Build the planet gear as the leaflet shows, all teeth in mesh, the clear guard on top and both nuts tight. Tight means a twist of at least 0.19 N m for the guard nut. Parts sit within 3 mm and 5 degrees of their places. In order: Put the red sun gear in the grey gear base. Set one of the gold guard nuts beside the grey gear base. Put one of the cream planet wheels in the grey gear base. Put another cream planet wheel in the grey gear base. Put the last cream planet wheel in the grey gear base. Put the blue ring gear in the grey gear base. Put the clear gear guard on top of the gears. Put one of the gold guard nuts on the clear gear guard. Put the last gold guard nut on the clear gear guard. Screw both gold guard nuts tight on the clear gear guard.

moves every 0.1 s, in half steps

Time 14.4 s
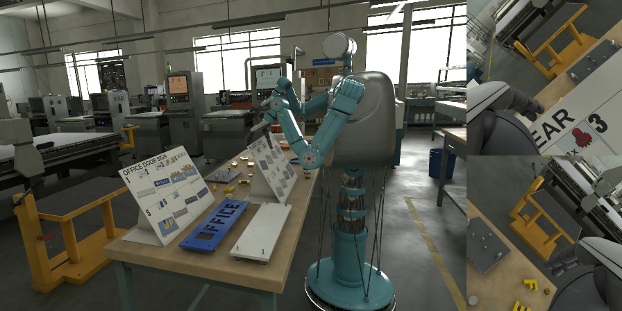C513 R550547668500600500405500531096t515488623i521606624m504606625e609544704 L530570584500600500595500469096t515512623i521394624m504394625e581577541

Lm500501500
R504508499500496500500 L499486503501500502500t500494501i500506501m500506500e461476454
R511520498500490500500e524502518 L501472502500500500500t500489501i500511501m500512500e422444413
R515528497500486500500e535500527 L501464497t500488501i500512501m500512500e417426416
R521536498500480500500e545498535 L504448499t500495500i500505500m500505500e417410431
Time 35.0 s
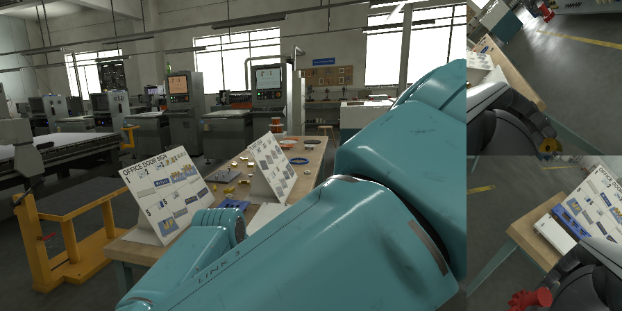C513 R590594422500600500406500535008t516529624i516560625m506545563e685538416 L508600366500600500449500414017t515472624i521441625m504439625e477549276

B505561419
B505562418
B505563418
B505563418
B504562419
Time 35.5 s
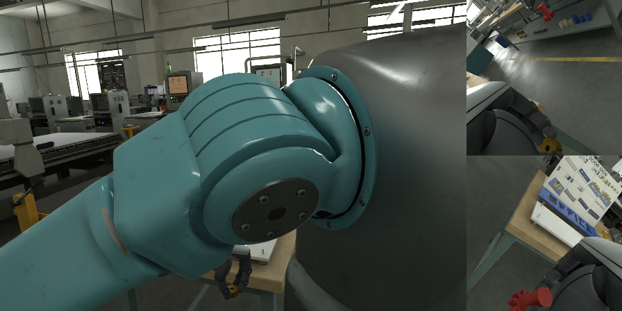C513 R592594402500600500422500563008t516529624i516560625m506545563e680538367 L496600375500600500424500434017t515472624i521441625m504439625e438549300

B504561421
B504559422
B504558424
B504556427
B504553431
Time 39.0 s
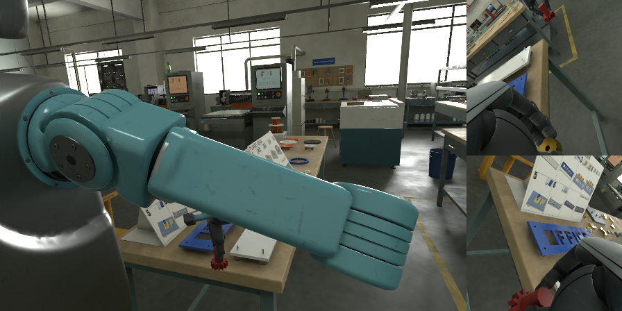C513 R484594401500600500475500597008t516529624i516560625m506545563e534539316 L391600436500600500400500492017t515472624i521441625m504439625e303549413

B500567501
B500565501
B500563501
B499559501
B499555501
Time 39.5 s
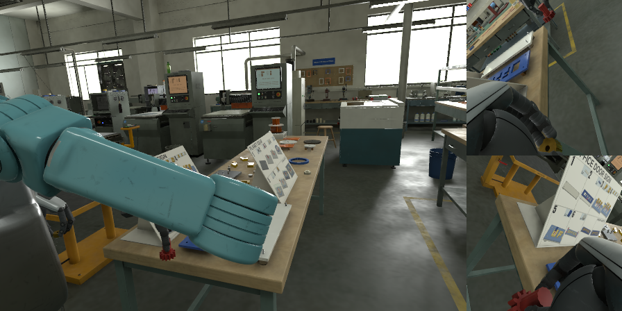C513 R451594414500600500474500597008t516529624i516560625m506545563e500539329 L358600448500600500400500492017t515472624i521441625m504439625e269549425

B500550501
B501545500
B500540500
B500534501
B500527501
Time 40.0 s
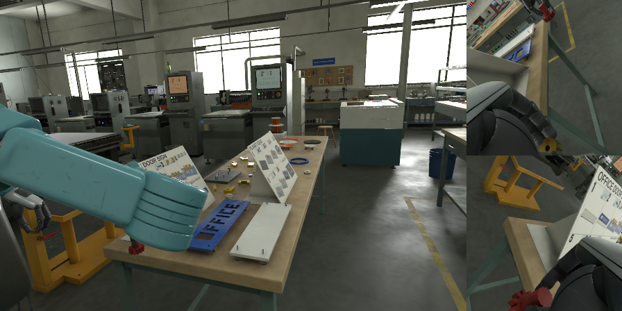C513 R429594422501600500474500597008t516529624i516560625m506545563e477539337 L336600456500600500400500492017t515472624i521441625m504439625e246549433

B500521500
Lt498490497 B500514500
B500507500
B500503499
B500505494
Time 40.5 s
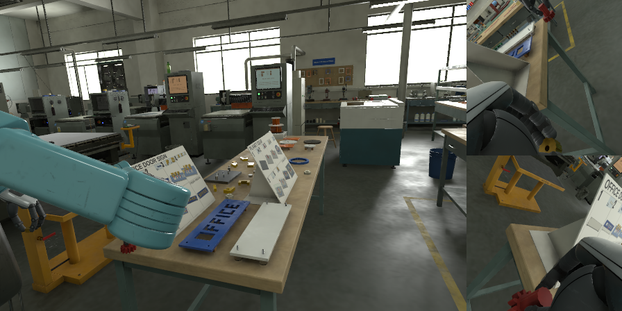C513 R425594423500600500474500597008t516529624i516560625m506545563e471539339 L331600458500600500400500492017t515472624i521441625m504439625e239549436

Rt503518494i503481492 B500510487
B500516480
B500522473
Rt502520493i503481492 B501526467
B501531461
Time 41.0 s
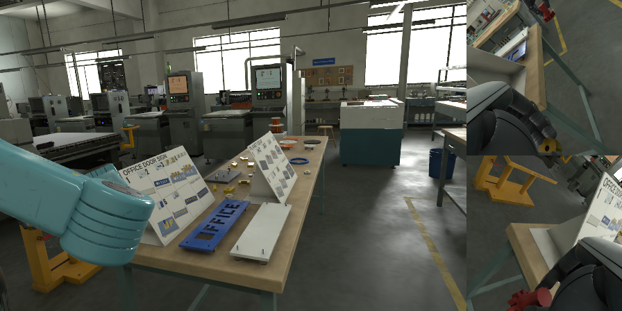C513 R421594419500600500483500598009t517529624i516560625m506545563e460539332 L331600462500600500400500500017t515472624i521441625m504439625e237549448

Rt502521493i503480492 B502536455
B502540450
B502543445
B502547440
B503551435
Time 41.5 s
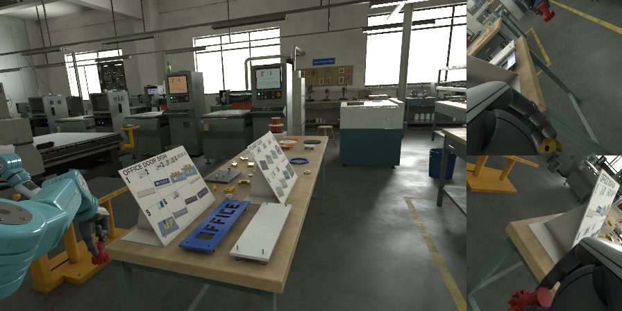C513 R409594411500600500505500600008t517529624i516560625m506545563e431538318 L331600473499600500403499523017t515472624i521441625m504439625e236549477

B504554431
Rt502520493i504481492 B504556428
Lt500489497i499504499m501508497 B504559425
B504561422
B505562420
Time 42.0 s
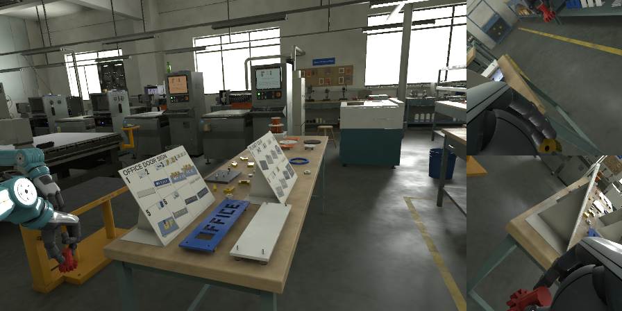C513 R391594405500600500534500594008t516530624i519560625m506545563e387538310 L335600486500600500414500550017t515472624i520441625m504439625e245549517

Rt503521493i501479491 B505563419
B505564419
Ri500478490 Lt500490498i500503499 B505564418
B505564418
Rt505522493i499477490 B504563420
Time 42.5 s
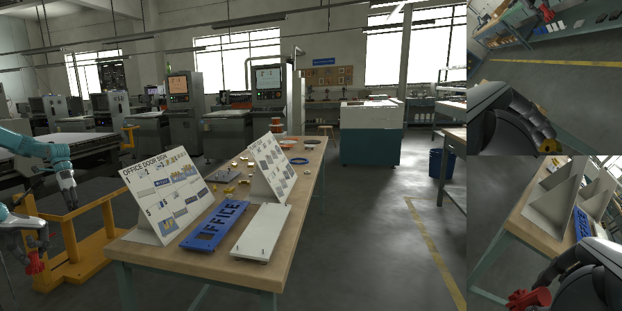C513 R373594404500600500559500581008t515530624i521560625m506545563e337538315 L342600498500600500431500573017t515472624i520442625m504439625e268549556

B504561422
Rt505523492i502478490 Lt500491498i500502500m500506498 B505560423
Rt503521493i504480492 B504558425
Rt502520493i503481492 Lt499492498i500502499 B504556429
Rt502519494 Lt499493498i500502499 B503553432
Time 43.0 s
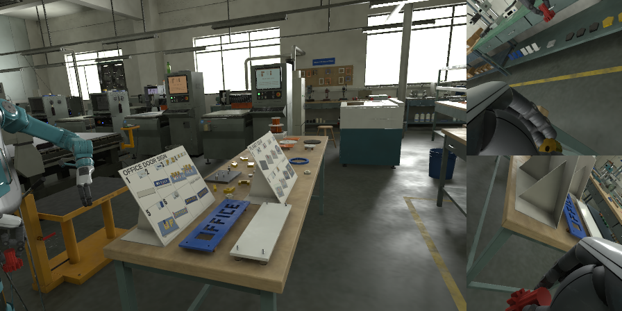C513 R354594409500600500582500558009t518529624i517559625m506545563e295538334 L354600508500600500458500591017t515472624i521441625m504439625e299549585

Ri501482493 Lt499494499m501506498 B503550436
Li500501500 B502546441
Rt501519494i503483493 B502542446
Lm500505498 B502538451
B502534457
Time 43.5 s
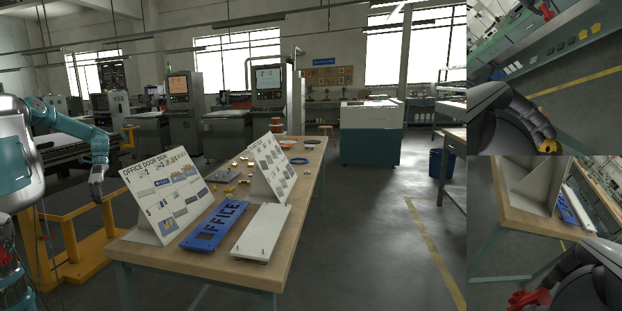C513 R343594415500600500592500540009t518529624i516560625m506545563e267538356 L363600512500600500477500597017t515472625i521441625m504439626e328549600

Lt500495499i500500499 B501529463
Lm500504499 B500524469
Lt500496499 B500519475
Rt500520494i503481493 Lt499494498i500501500m501505498 B500514482
Lt499493498 B500509489
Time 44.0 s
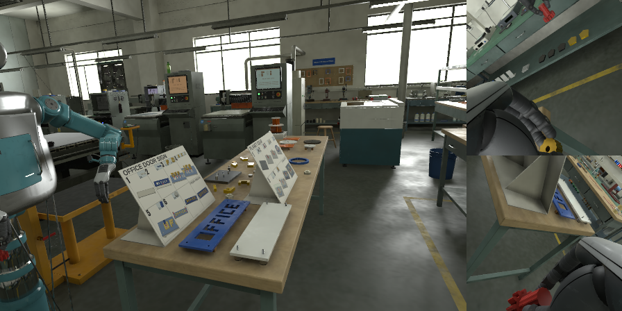C513 R337594419500600500596500529009t518529624i516560625m506545563e256539370 L369600514500600500488500599018t515472624i521441625m504439626e343549605

Lt500491498i500502500 B500504495
Rt500518494i503482492 Li500503499m500506497 B500503499
Rt500516495i503483493 Lt500490497 B501506500
Lt499491498 B501512500
Rt500519494i503482493 B501518500
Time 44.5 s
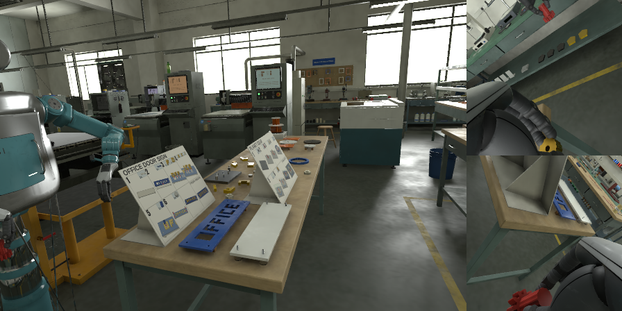C513 R339594423500600500596500529009t517529624i516560625m506545563e256539373 L370600517500600501489499599017t516472624i521441624m504439625e345549608

Lt499492498i500502500 B502523501
Rt501520493i504481492 B502527501
B503532500
Ri503481492 Lt499492498 B503537500
Lt499493498i500501499 B503541500
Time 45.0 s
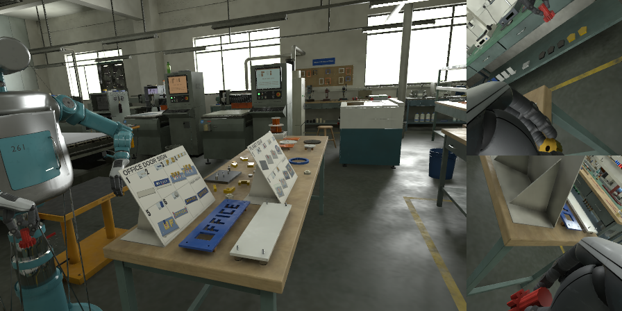C513 R345594437500600500596500529008t516529624i518560625m506545563e262539388 L376600531500600501489499599017t516472624i521441625m504439625e351549623

Rt503521493i502479491 B504545501
Ri503479491 Lt499494499 B504548501
Lt499492498 B504552501
Rt505522492i496478489 Lt499490498i499502500 B505556501
Rt507523492 B505559501
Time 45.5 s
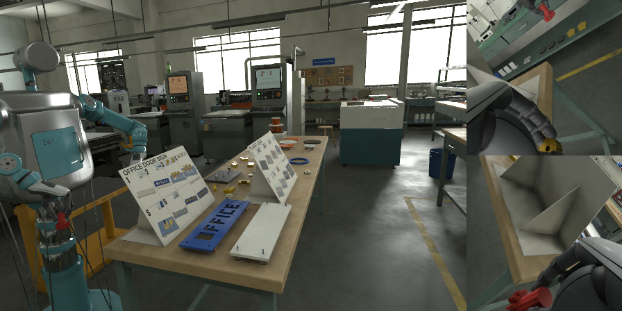C513 R357594466500600500596500529008t513530624i519559625m506545563e274539414 L388600561500600500488500599017t516471624i521441625m504439625e362549649

B505561500
Rt507522492i502479491 Lt499492498 B505564500
Rt505521493i503481492 Lt499493498 B505567501
Lt499494498i500501499 B506568501
Rt501520493i503483493 B506570501
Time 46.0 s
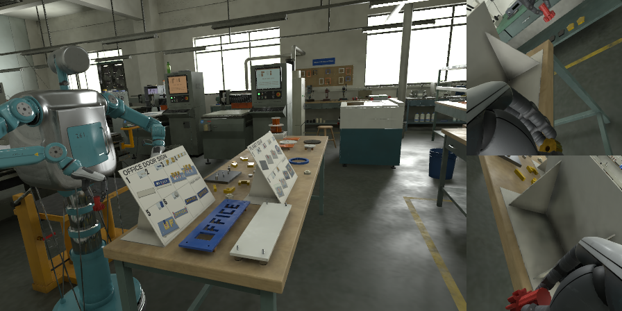C513 R370594497500600500596500530009t520529624i516559624m506545563e288539448 L401600592500600500488500599017t516472624i520441625m504439625e375549683

Li500501500 B506571501
Lt499491498i500502500 B506572501
Rt499521493i503481493 Lt499489497i500504499m501507497 B506572501
B506572501
Rt500521493i504480492 Lt499491498i500503499 B506571501
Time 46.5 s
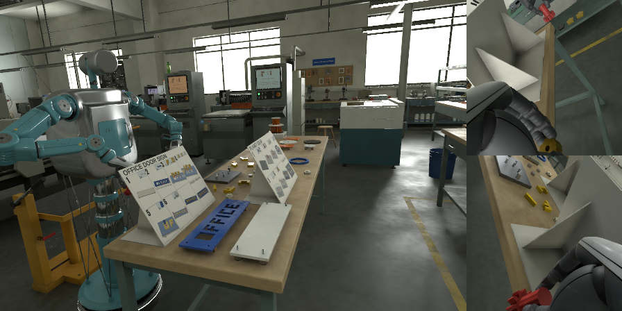C513 R387594539500600500595500530008t518529624i516560625m506545563e304539485 L418600633500600500488500599016t515471624i521441625m505439625e390549721

Li500502499m500507497 B505571501
Rt500519494i503481492 B505570501
Rt501518494 B506569501
Ri501482492 B506567501
Ri503482493 B505565501
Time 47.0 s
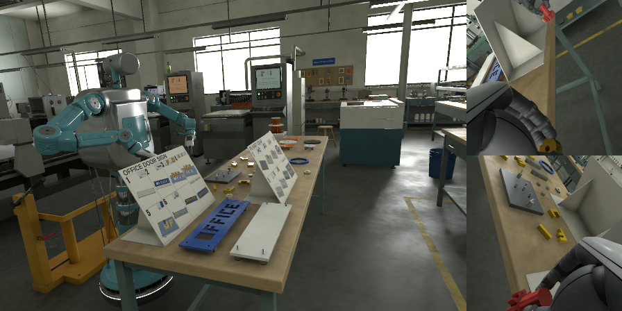C513 R402594575500600500595500530008t517529624i516560625m506545563e319539521 L432600670500600500487500599017t515472624i521441624m504439625e405549757

B505562501
Rt502520493i504481492 B505559500
B505556500
B504553501
Ri501479491 B504550501
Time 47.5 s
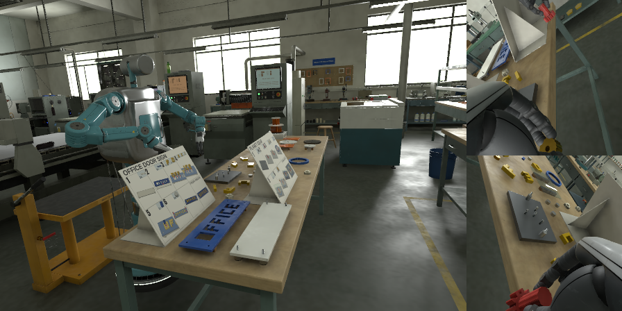C513 R414594605500600500595500531008t517529624i518560625m506545563e332539552 L444600700500600500487500599017t515472624i521441624m504439625e417549788

Rt502521493i501478491 B504546501
Ri504479491 B503541500
B503537500
B503533501
Rt504522493i497478490 B502528501
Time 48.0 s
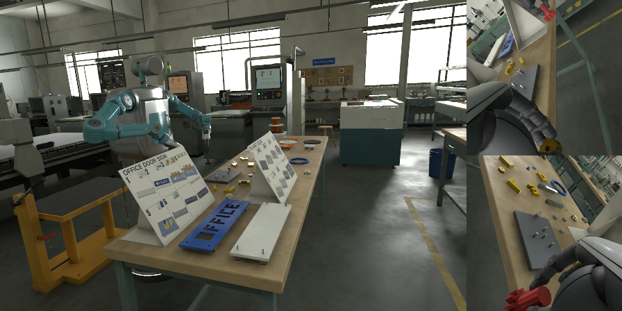C513 R422594625500600500595500531007t514530623i524559625m506545563e340539573 L452600720500600500487500599017t515472624i521441624m504439625e425549809

Rt506522492i495477489 B502523500
Rt508523492i499477489 B502518500
Rt505522493i503480492 B501513500
B500508500
Ri503481492
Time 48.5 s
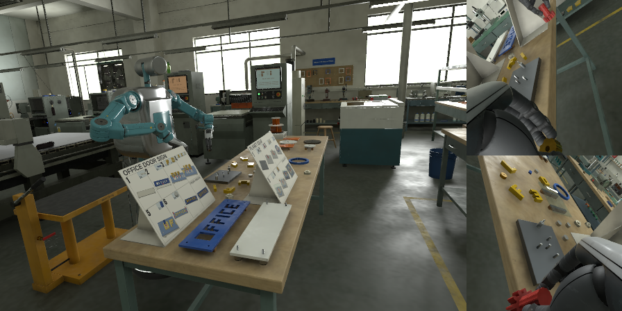C513 R425594632500600500595500531008t519529624i516560625m506545563e344539581 L455600727500600500487500599017t515472624i521441624m504439625e428549818

Rt501519494
Ri503482493
Rt500518494
Ri503483493
hold
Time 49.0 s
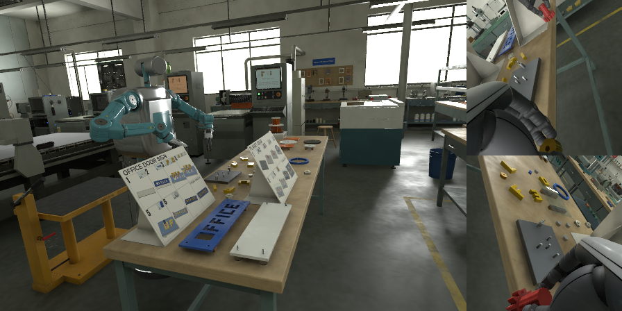C513 R425594632500600500595500531008t518529624i516560625m506545563e344539581 L455600727500600500487500599017t515472624i521441624m504439625e428549818

Rt500519494i503482493
Rt500520493i503481492
hold
Rt501520493
Ri504480492
E493501
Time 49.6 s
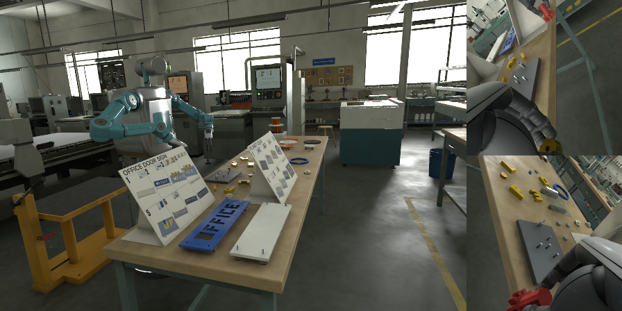C513 R425594632500600500595500531008t518529624i516560625m506545563e344539581 L455600727500600500487500599017t515472624i521441624m504439625e428549818

E472501
E442503
E409504
E382505
E364506
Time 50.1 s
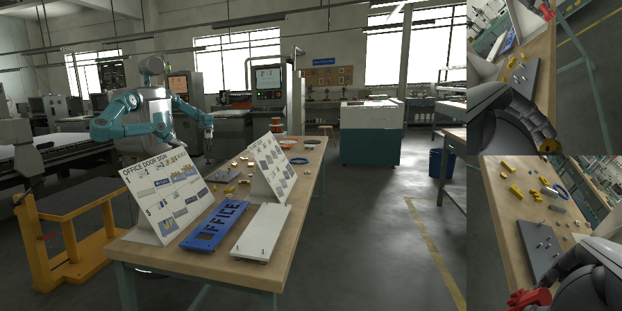C513 R425594632500600500595500531008t517529624i518560625m506545563e344539581 L455600727500600500487500599017t515472624i521441624m504439625e428549818

E358506
E364506
E381505
E408504
E443503
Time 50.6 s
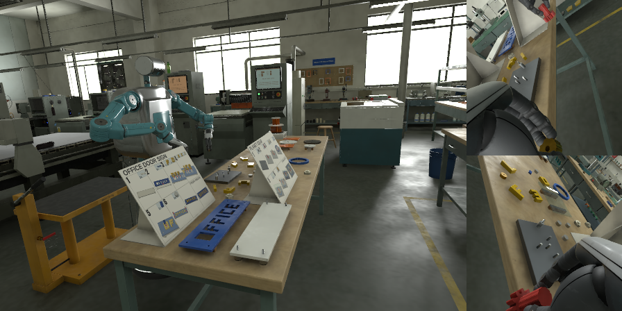C513 R425594632500600500595500531008t517529624i518560625m506545563e344539581 L455600727500600500487500599017t515472624i521441624m504439625e428549818

hold
hold
hold
hold
hold
hold
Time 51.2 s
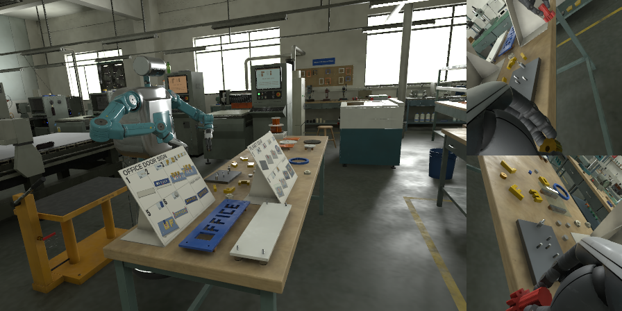C513 R425594632500600500595500531008t517529624i518560625m506545563e344539581 L455600727500600500487500599017t515472624i521441624m504439625e428549818

R523500505500504500500t503520493 L513504481
R552502512500508500500t503521493i501479491 L529508459500502500500
R586506520500514500500 L546514435500504500500
R609508526500518500500 L555518417500504500500
R621504528500522500500 L562520406500504500500t500489498i500502500m500508497
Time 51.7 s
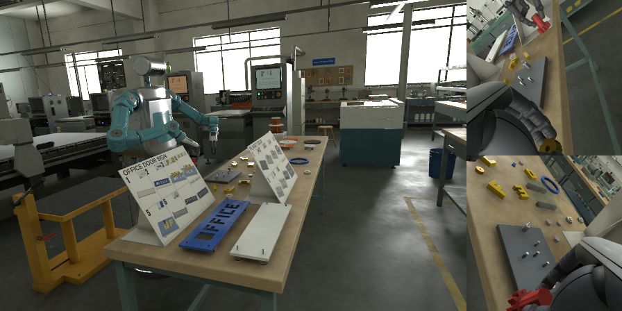C513 R445595637499600500598500520008t518529624i516560625m506545563e358553589 L465603712499600500489500599017t515472624i521441624m504439625e435556804

R622502528500522500500 L565522403499504498500t500488497i500503500
R625502529499522498500i504480492 L563526408499504498500t500487496i500504499m500509496
R624504531499522498500 L555530417499504498500t499489497m501508496
R615516530499522498500 L540538441t499492498i500502499
R598532525499520498500 L528544462m501507497
